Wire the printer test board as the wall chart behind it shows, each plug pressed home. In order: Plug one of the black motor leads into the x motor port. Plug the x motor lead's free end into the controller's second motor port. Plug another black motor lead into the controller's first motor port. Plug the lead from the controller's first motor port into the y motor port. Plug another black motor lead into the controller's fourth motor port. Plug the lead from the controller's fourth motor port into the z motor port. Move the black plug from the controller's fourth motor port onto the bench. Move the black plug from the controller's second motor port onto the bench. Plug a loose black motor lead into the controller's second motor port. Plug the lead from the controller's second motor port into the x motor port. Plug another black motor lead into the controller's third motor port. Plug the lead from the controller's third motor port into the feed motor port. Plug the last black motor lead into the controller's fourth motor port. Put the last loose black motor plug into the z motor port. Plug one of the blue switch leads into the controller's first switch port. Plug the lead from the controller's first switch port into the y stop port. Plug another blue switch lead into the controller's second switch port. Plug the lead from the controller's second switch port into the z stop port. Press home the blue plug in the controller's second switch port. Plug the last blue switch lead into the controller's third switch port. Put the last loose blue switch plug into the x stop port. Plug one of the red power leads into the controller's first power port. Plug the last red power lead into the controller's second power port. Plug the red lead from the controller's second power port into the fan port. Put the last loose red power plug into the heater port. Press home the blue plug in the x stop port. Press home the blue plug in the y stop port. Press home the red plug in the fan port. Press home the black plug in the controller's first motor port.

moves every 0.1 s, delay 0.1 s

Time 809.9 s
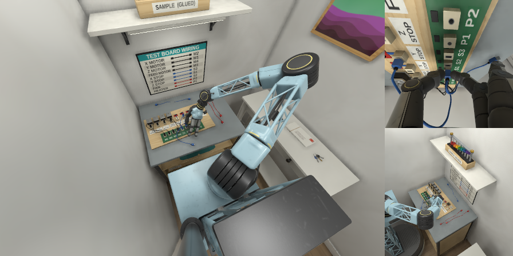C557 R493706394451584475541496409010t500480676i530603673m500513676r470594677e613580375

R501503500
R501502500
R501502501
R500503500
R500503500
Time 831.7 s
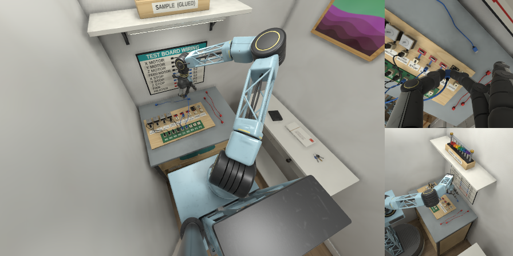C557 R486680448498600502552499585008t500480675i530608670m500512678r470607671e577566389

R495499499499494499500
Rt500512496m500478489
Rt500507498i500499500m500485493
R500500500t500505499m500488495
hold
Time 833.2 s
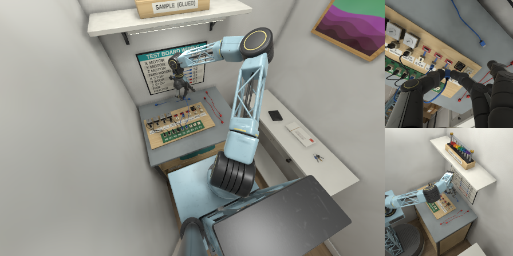C557 R483680444509599492562500579009t500480676i530596676m500512678r470607671e567566392

R504505492495512493500t500516494m500475487
R504506491494512494500
R505507489493511494500t500515494
R508509487492511494500
R510512486492511495500
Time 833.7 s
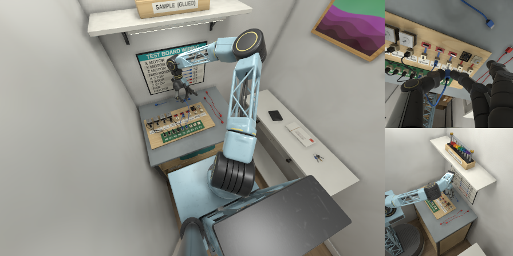C557 R486683439518596480577499564008t500480675i530595676m500511677r470607671e561568394

R511515486492510495500
R511518487492510495500
R510519489492510494500
R509521493492509495500
R509522496493508495500
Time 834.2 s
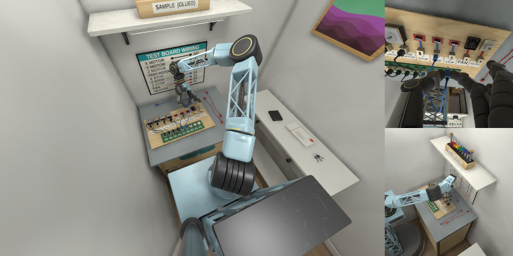C557 R492692431522590461588499547008t500480675i530595676m500511677r470607671e560577398

R508523499493505496500
R507521500494503497500t500510496i500499500m500483492
R505517500496502498500t500506498m500489495
R504511499498501499500
R502505499
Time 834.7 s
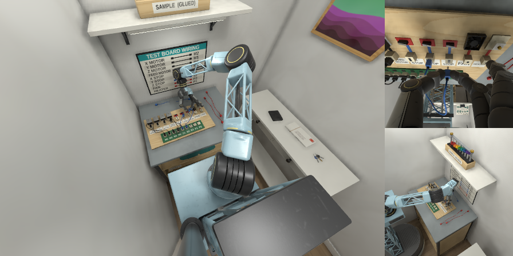C557 R495702430523584451592499540009t500480676i530593677m500512678r470607671e558587402

R500501500500500500500i500501500
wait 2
R500500500
R501503500500501501500
R501506500
R501508500500500502500
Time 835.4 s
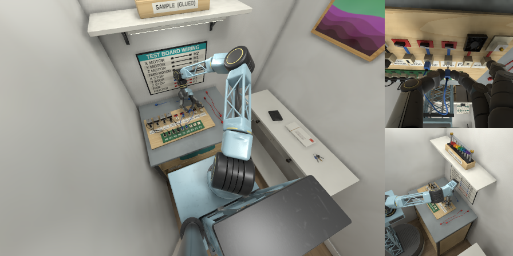C557 R495703430522584450592499540009t500479676i530595677m500512678r470607671e558587402

R500508500
R500506499501500501500
hold
R500501499
R500502500
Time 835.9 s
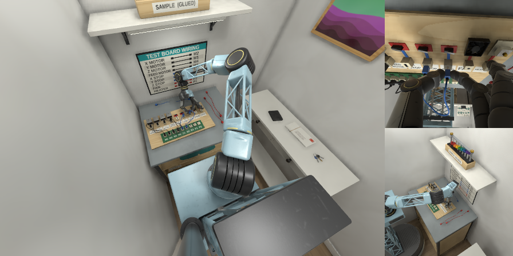C557 R496707430521585451592501539009t500479676i530595677m500512678r470607671e560589402

R500503500
R500504500
R500504500t500507497m500487494
R501504500t500509497m500485493
R501503499t500511496m500482492
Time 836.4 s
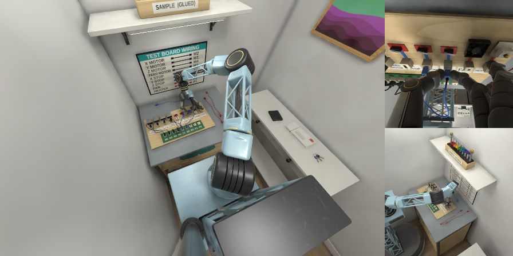C557 R496708430520585451592501539009t500479675i530595677m500512677r470607671e560590403

Rt500512495m500480491
R500502500t500514494m500478489
Rt500515494m500476488
hold
hold
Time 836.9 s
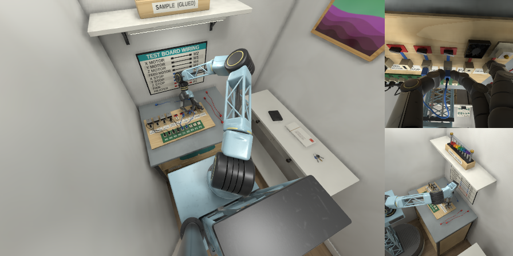C557 R496708430520585451592501539008t500480675i530595677m500511677r470607671e560590403

R500502499
R500502498t500511496m500481491
R501502498t500504499m500493498
Rt500499500m500500501r500501500
Rm500501500
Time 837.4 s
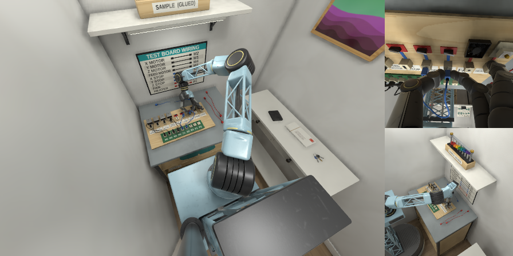C557 R496708430520585451592501539010t500479675i530595677m500513678r470606671e560590403

Rt500499500
R500500500t500499500m500500499r500500501
R500499500t500497500m500502500r500500501
Rm500502499
hold
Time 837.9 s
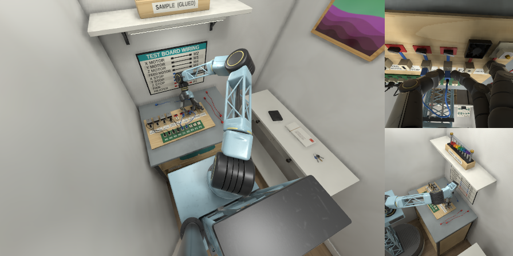C557 R496709430520585451592501539014t500477675i530595677m500515678r470606672e560590403

Ri500512494m500504500r500508494
Ri500517491m500505501r500513490
Rt500501500i500517490r500514490
R500499499501500500500i500515489r500511492
R499498498503500501500i500513490r500507495
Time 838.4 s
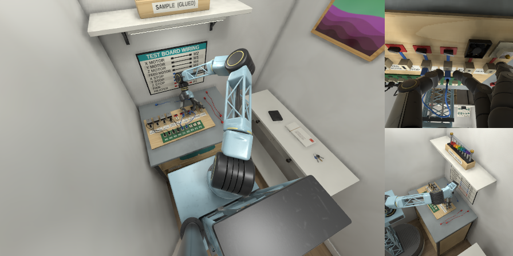C557 R496709430520585451592501539020t500476675i530612667m500520678r470619661e560590403

R499497498503499501500i500510492m500501500r500503497
R499496498503499501500i500506495
R499497498
Rr500501499
hold
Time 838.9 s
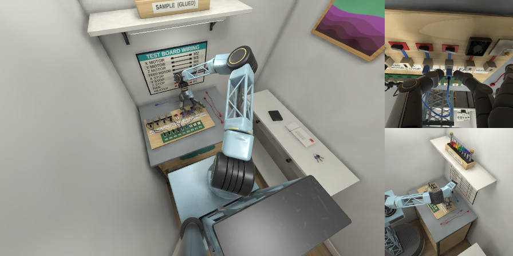C557 R495707429520587455592500540021t500477675i530624657m500521678r470624657e561587402

hold
R501499498501500500500t500499501m500499500
R502498497t500504499i500498502m500493498r500498502
R502499497t500500501i500501500m500499500r500501500
R501500499t500503501m500498501
